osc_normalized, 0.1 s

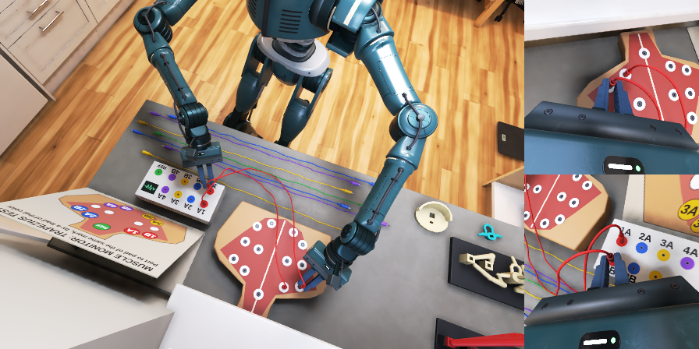R 576 107 878, 43 48 -77, 75 -66 0, 11. L 642 498 870, 64 -10 -77, -16 -99 0, 11. Base. Camera 747 370 1632, -36 -18 -92, -58 81 6

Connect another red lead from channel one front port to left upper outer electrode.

[0.000, 0.000, -0.016, 0.000, 0.000, 0.000, 1.00, 0.000, 0.001, -0.016, 0.000, 0.000, 0.000, 1.00, 0.000, 0.000, 0.000]
